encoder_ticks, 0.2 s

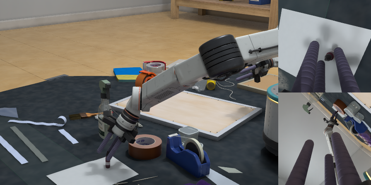R joints 71 59 79 118 11 -21 152, 504 9 229, 17 97 -17, -3 -17 -99, 40. L joints 119 89 28 91 -115 -53 -115, 507 738 59, 31 43 -85, 46 -85 -27, 34. Torso joints 30. Camera -656 1520 753, 74 -60 -31, -63 -78 -1
2855,2715,2942,3387,2179,1808,3783,40,3406,3064,2370,3086,742,1444,742,34,30

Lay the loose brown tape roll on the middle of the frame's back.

2855,2715,2942,3387,2179,1808,3783,40,3435,3114,2400,3124,746,1377,725,34,30
